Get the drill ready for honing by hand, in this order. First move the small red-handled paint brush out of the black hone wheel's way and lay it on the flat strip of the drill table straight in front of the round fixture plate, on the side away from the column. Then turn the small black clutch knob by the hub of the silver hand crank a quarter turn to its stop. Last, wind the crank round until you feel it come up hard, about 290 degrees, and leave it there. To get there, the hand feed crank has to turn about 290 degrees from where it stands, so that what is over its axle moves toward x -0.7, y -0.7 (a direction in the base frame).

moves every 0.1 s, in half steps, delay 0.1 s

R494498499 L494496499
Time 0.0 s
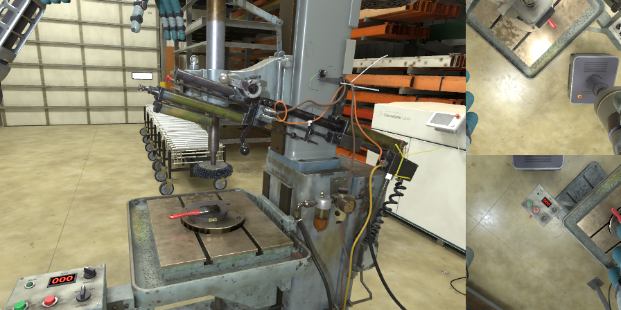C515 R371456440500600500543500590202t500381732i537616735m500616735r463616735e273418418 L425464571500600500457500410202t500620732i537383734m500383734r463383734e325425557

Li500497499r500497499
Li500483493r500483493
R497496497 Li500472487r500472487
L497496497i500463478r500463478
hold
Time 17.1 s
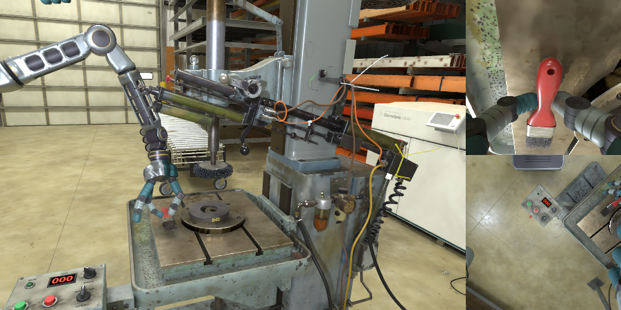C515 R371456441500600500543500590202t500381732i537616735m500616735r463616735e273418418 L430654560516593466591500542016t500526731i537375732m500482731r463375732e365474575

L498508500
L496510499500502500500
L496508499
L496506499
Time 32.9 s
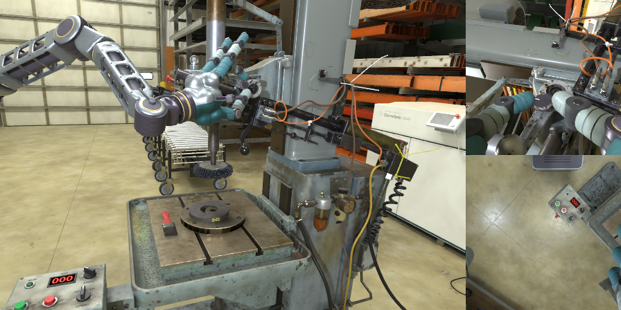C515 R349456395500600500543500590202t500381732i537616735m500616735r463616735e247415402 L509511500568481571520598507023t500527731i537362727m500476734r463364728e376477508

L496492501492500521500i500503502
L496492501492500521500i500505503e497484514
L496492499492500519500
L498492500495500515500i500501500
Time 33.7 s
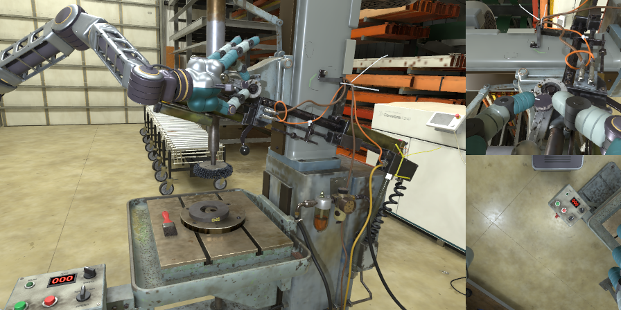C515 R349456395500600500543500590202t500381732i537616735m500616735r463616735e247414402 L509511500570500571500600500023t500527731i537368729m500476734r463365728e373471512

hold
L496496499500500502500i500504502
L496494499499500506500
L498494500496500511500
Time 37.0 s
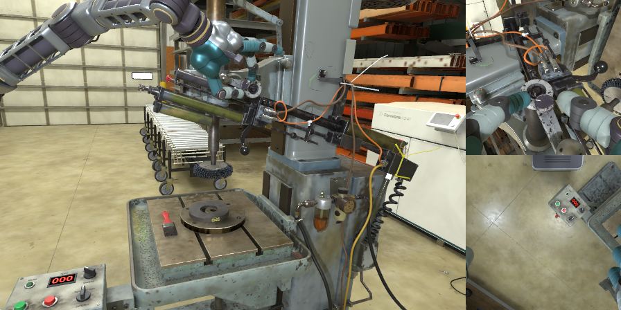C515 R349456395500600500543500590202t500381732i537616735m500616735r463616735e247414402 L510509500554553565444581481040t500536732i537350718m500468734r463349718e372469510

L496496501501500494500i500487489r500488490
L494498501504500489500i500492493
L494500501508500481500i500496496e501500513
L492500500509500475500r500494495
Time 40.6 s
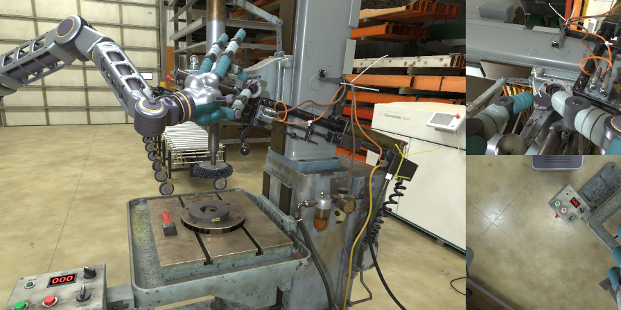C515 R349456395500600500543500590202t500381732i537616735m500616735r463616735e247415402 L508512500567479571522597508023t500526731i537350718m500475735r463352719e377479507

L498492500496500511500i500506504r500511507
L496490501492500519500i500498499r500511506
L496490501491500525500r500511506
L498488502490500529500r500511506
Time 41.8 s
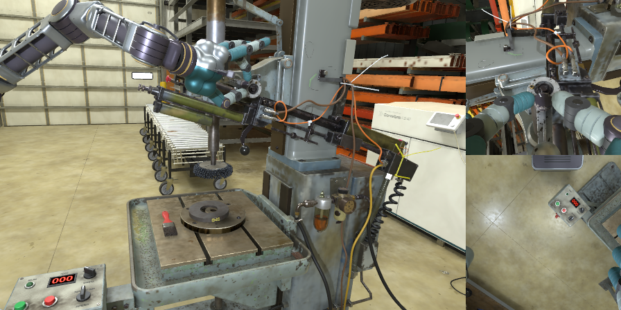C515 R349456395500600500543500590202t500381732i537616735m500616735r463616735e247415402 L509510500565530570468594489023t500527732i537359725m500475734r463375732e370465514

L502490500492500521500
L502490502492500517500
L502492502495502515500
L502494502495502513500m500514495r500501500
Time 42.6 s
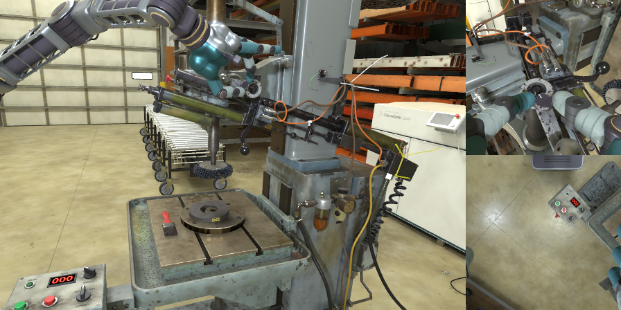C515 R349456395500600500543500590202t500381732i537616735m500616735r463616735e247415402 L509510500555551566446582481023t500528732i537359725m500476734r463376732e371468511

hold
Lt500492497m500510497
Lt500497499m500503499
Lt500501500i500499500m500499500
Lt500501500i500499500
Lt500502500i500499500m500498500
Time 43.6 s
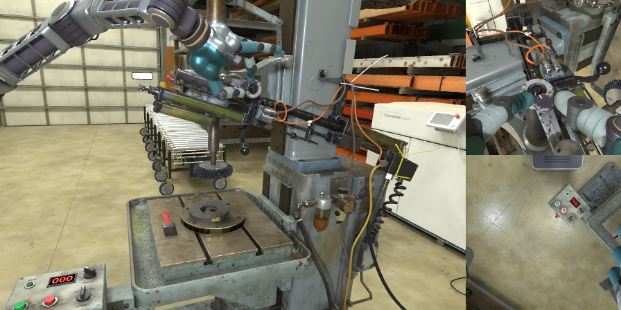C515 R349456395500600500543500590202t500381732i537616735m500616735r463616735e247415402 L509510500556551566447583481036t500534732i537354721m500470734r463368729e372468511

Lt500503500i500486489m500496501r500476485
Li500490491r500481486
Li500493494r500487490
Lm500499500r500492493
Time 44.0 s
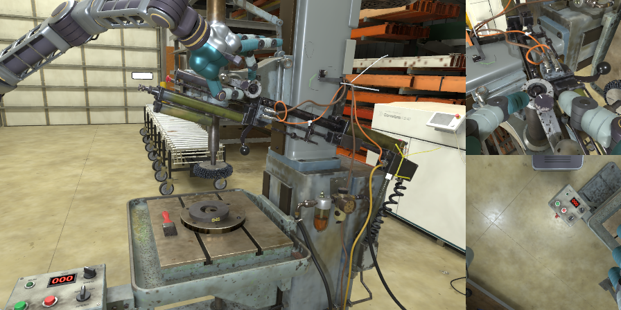C515 R349456395500600500543500590202t500381732i537616735m500616735r463616735e247415402 L509510500556551566447583481042t500537732i537340710m500466735r463342712e372468511

Li500497498r500496496
hold
L496496499r500495495
L497496493r500494494
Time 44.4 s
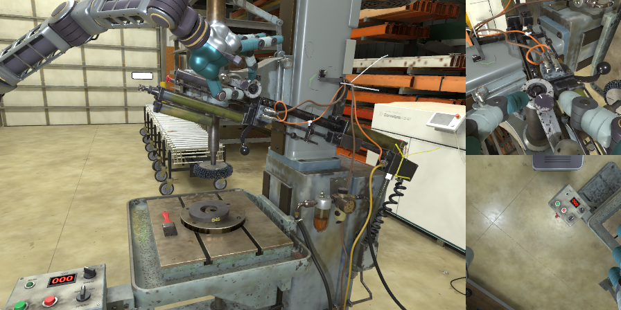C515 R349456395500600500543500590202t500381732i537616735m500616735r463616735e247415402 L509510500556551566447583481043t500537732i537337708m500466735r463342712e372468511

L499498485i500498498r500494494
L501498474i500498498r500494494
L503496466
L500488459502502500500i500497497r500494494
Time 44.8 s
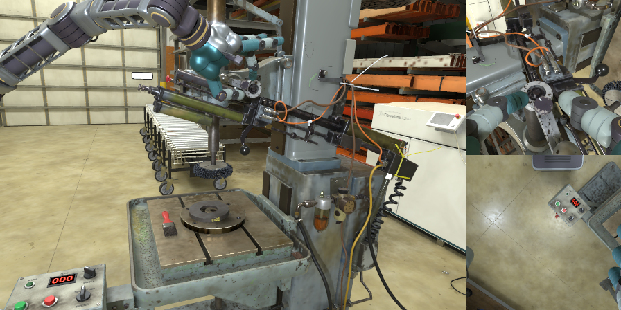C515 R349456396500600500543500590202t500381732i537616735m500616735r463616735e247415402 L511510495555551566446582481043t500537732i537338709m500466735r463342712e372471505

L499478459502504502500
L494464462499508506500
L490458469498510508500r500493494
L488450481498512510500r500493494
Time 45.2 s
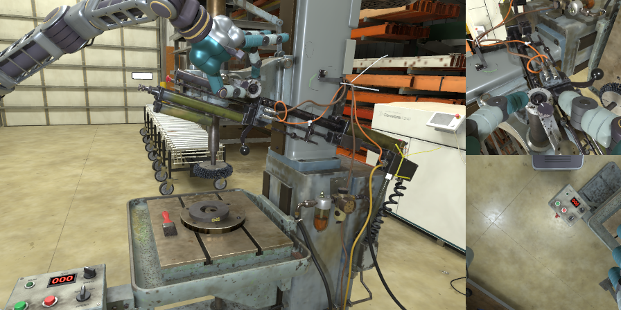C515 R350456395500600500543500590202t500381732i537616735m500616735r463616735e247415402 L511505488555554564442580482043t500537732i537338709m500466735r463343713e371473497

L486446489498512510500
L482444496498510510500
L479448504500510510500
L476458517498510512500e495482523
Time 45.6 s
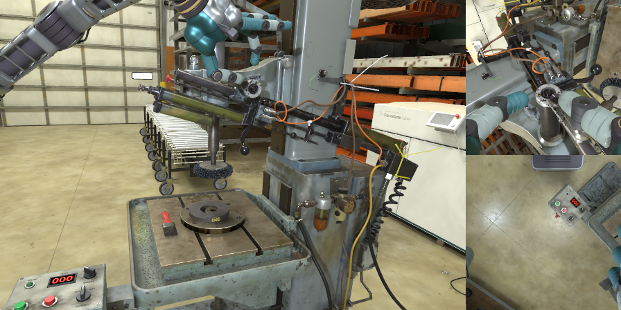C515 R349456395500600500543500590202t500381732i537616735m500616735r463616735e247415402 L508495485555560558434574486043t500537732i537339709m500466735r463336707e369469495

L473464529498510510500e498472549
L478476538498508508500e499474551
L482486535498506508500e498482536
L488494528496504507500e502494521
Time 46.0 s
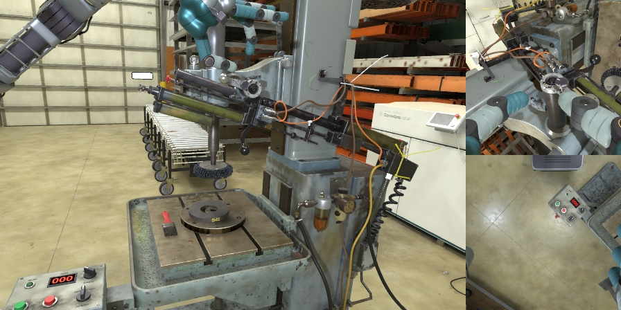C515 R349456395500600500543500590202t500381732i537616735m500616735r463616735e247415402 L504489491555564554428569491043t500537732i537339709m500466735r463336707e367461508

L490496518497502505500
hold
L493494503
hold
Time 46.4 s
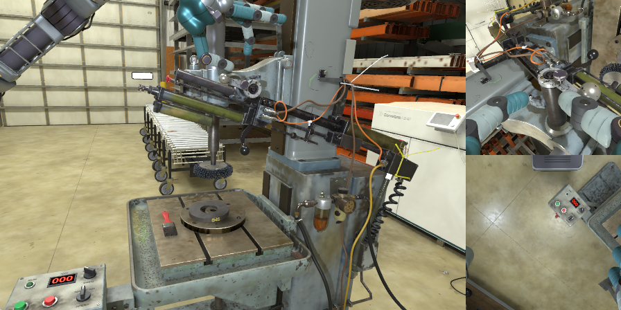C515 R349456395500600500543500590202t500381732i537616735m500616735r463616735e247415402 L503489494554566552426567492043t500537732i537339709m500466735r463336707e367460511

hold
hold
L496498501
L495502503
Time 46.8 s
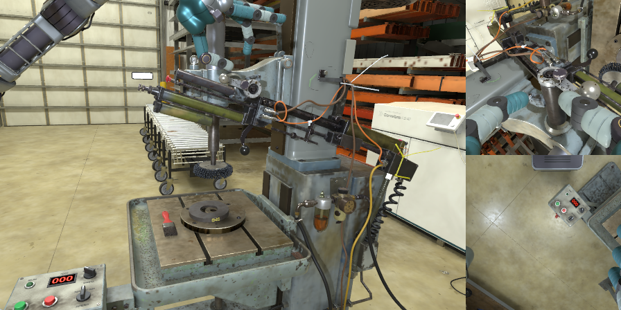C515 R349456395500600500543500590202t500381732i537616735m500616735r463616735e247415402 L502489494554566552426567491043t500537732i537339709m500466735r463336707e367460511

L493508503
L489514502502500500500
L488516499502502500500
L486518497504504501500
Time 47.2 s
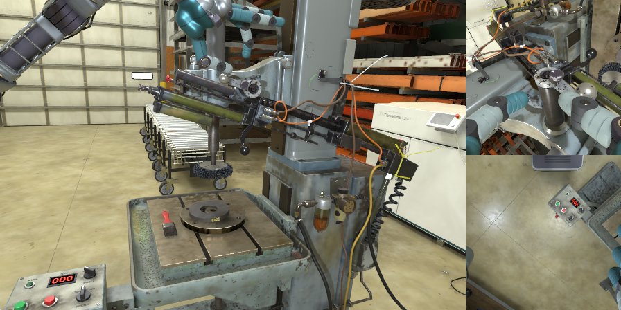C515 R349456395500600500543500590202t500381732i537616735m500616735r463616735e247415402 L501492494555565553426567493041t500535731i537339709m500466735r463336707e366458514

L485526495506506501500
L485534493508506502500t500506502
L485538493507506504500t500508502
L487538493507506504500t500509502
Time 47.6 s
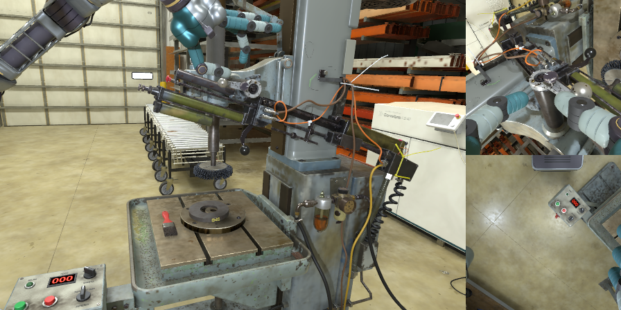C515 R349456395500600500543500590202t500381732i537616735m500616735r463616735e247415402 L499497493557562554426568500037t500531730i537339709m500466735r463336707e365456519

L489540496507506504500t500510503
L491542496508506502500t500512503
L491546496510506502500t500513503e513518505
L493548496510506502500t500514503
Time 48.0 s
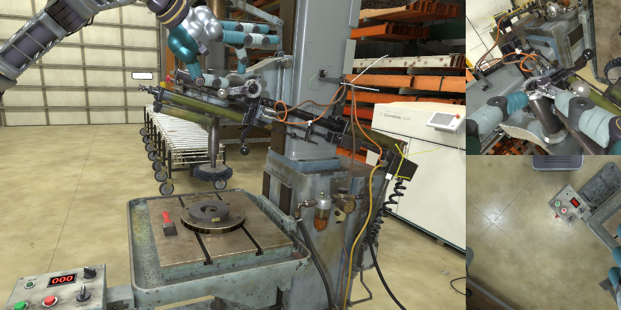C515 R349456395500600500543500590202t500381732i537616735m500616735r463616735e247415402 L498505491560558555426567508038t500532731i537339709m500466735r463336707e365456521

L496548499508504502500t500514503
L499542504508504502500t500514504
L497534505505504503500t500515504
L495524505503502503500
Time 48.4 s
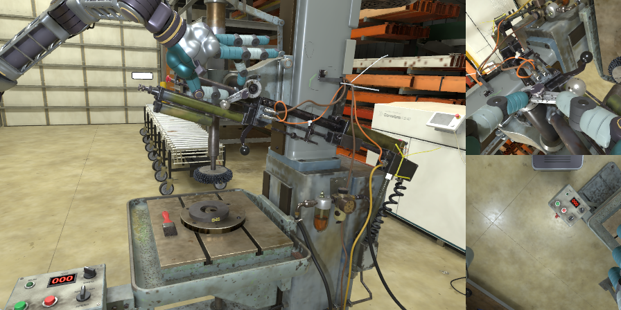C515 R349456395500600500543500590202t500381732i537616735m500616735r463616735e247415402 L499513491562555556427567515040t500534731i537339709m500466735r463336707e366458522

Lt500516504
Lt500516503
L497506505t500516503
hold
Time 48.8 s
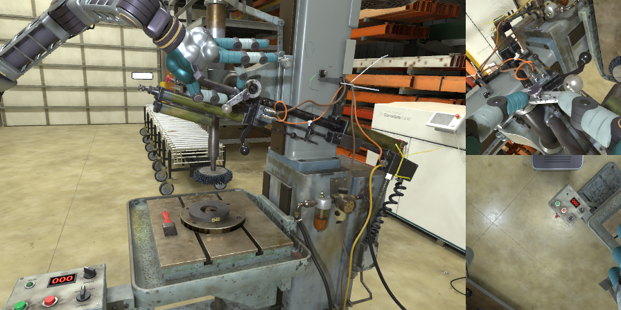C515 R349456395500600500543500590202t500381732i537616735m500616735r463616735e247415402 L498514491561555557427566515046t500540732i537339709m500466735r463336707e366458522

hold
L501502504t500505501
L502500502t500499500
L502504500502500498500t500495500
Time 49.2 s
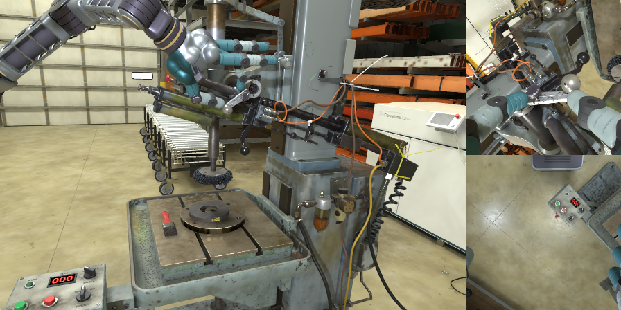C515 R349456395500600500543500590202t500381732i537616735m500616735r463616735e247415402 L498516491561556557426565515056t500550734i537339709m500466735r463336707e367458522

L504512501505502497500t500492499
L508522502505504497500t500489499
L514530503505504495500t500488498
L520536504506502493500t500487498
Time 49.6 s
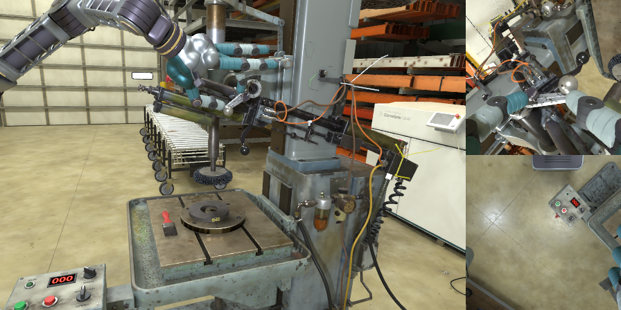C515 R349455395500600500543500590202t500381732i537616735m500616735r463616735e247415402 L499521492562553558426565519052t500546734i537339709m500466735r463336707e368460521

L523538505506502491500t500486497
L528538504506504491500t500486497e519532496
L529534506504504491500t500486497
L533532509502502488500t500486497
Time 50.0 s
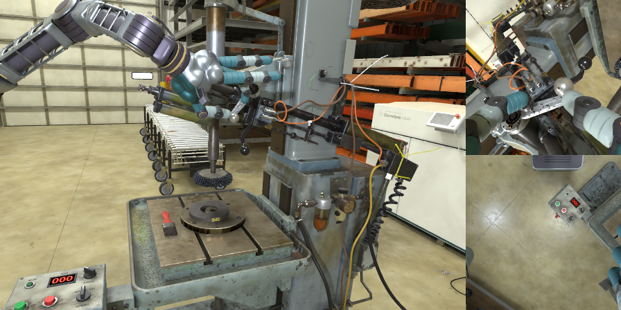C515 R349456395500600500543500590202t500381732i537616735m500616735r463616735e248415402 L503528493563549560428566522046t500540733i537339709m500466735r463336707e371465520

L535526509502502488500t500488497
L537524510502502488500t500489497
L538520512502502488500t500490497
L540518515502502488500
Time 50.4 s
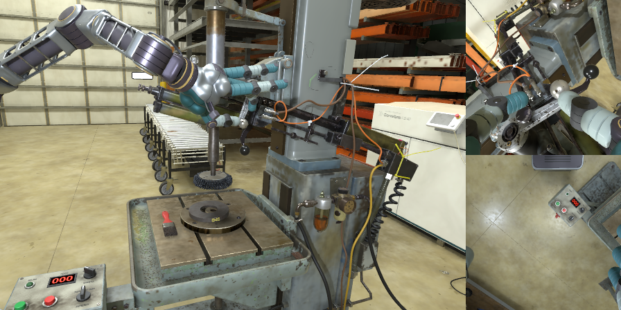C515 R349456395500600500543500590202t500381732i537616735m500616735r463616735e247415402 L510534495565544562432570523041t500535731i537339709m500466735r463336707e374471517

L542516515502502488500
L544512513502502488500t500494499
L544508513504502489500
L544504513505504487500t500497500
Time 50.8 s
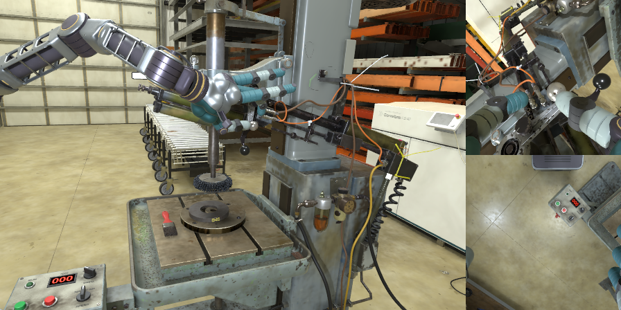C515 R349456395500600500543500590202t500381732i537616735m500616735r463616735e247415402 L520537498567538564436573524038t500532730i537339709m500466735r463336707e377478514

L544500513503504486500t500498500
L542496515502504488500t500499500
L543492517502504488500t500500501
L545490518505504487500t500500501e514540491
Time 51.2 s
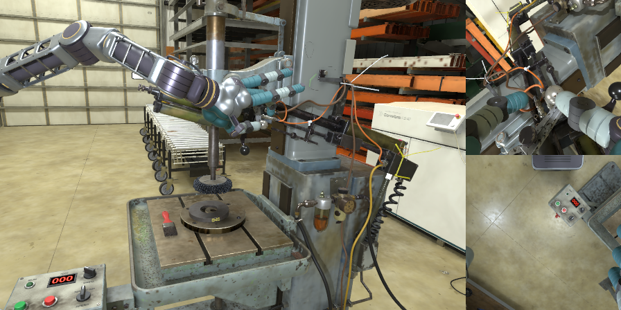C515 R349456395500600500543500590202t500381732i537616735m500616735r463616735e247415402 L528537500569533564441577525039t500533731i537339709m500466735r463336707e379484511

L541488517503504486500t500501501e516538493
L535490518502502488500t500501501
L529486518502502488500t500502501
L523488517
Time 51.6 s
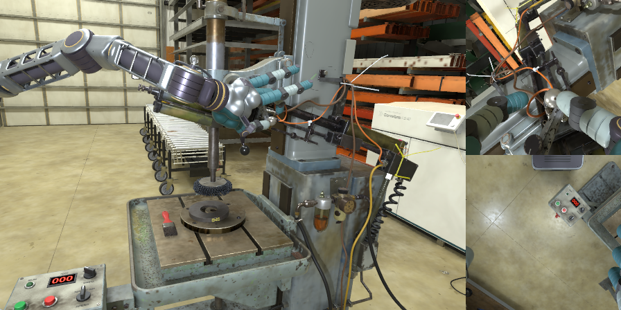C515 R349456395500600500543500590202t500381732i537616735m500616735r463616735e247415402 L534536502571528565445579525041t500535732i537339709m500466735r463336707e381490508

L515488515500504492500t500502501
L509488514
hold
hold
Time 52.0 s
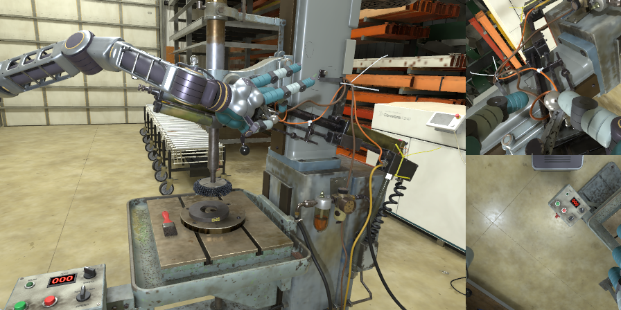C515 R349456395500600500543500590202t500381732i537616735m500616735r463616735e247415402 L535535502572527564447581525043t500537732i537339709m500466735r463336707e381489509

hold
L507490514501500496500
L513486517501500494500
L518484522500500492500
L521480525497498487500
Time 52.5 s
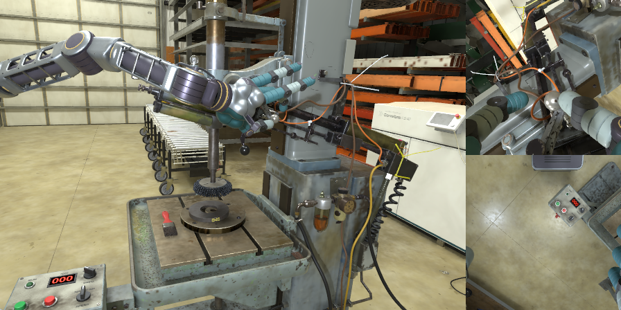C515 R349456395500600500543500590202t500381732i537616735m500616735r463616735e247415402 L536534503572527564448582525043t500537732i537339709m500466735r463336707e381491509

L524472530495498483500
L527464528494498480500
L526458530492498478500t500497499
L523454527490498478500
